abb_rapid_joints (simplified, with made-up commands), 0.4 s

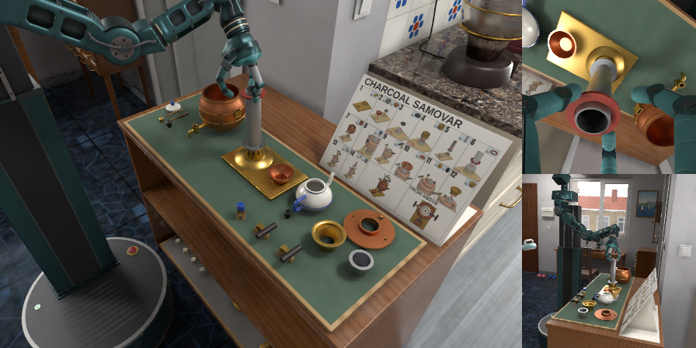R joints -74 50 62 -39 -97 -112, 298 524 263, 1 4 -100, -100 5 -1, 69, tips 0 -45 151, 33 19 150, -40 23 152. Torso joints 767. Base. Camera 1004 -45 778, -56 49 -67, 66 75 0
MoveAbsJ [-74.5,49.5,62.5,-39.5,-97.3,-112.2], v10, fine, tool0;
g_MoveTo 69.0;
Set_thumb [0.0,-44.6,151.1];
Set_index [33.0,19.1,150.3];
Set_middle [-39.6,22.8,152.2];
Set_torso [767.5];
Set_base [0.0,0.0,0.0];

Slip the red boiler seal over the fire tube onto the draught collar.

MoveAbsJ [-78.1,30.2,80.8,-48.8,-81.5,-96.5], v200, fine, tool0;
g_MoveTo 54.1;
Set_thumb [0.0,-39.8,149.6];
Set_index [32.8,18.8,150.2];
Set_middle [-33.3,19.3,150.7];
